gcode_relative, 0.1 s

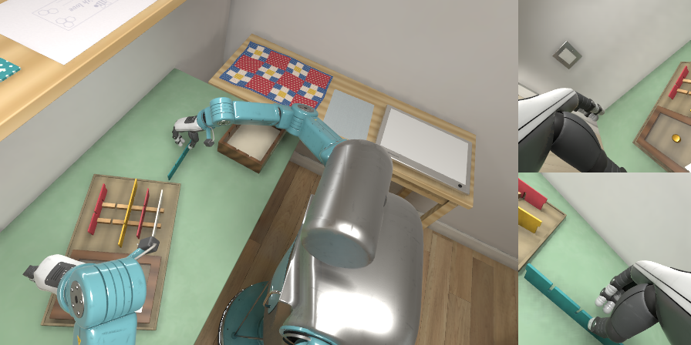R 580 -298 884, 0 0 -100, 100 0 0, 18, tips 15 31 125, 21 63 125, 4 63 126. L 504 260 1156, 0 0 -100, -100 0 0, 96, tips 15 12 123, 21 -106 124, 4 -106 125. Base. Camera 273 341 1779, 4 -58 -81, -92 -33 19

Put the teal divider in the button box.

T1 G91 G1 X0.4 Y0.0 Z-3.0 A0.0 B-1.5 C0.3 S17.8
